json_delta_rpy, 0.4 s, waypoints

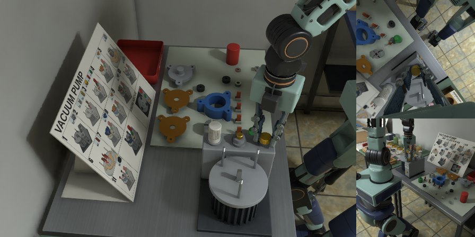R 357 58 170, 1 0 -100, -84 55 0, 26. Base. Camera 602 641 873, -4 -68 -73, -100 9 -2

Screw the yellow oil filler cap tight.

{"arm": {"rotation": {"roll": 0.0, "pitch": 0.0, "yaw": -17.1}, "grip": 0.01}, "base": {"forward": 0.1, "left": 0.0, "turn_left": 0.0}}
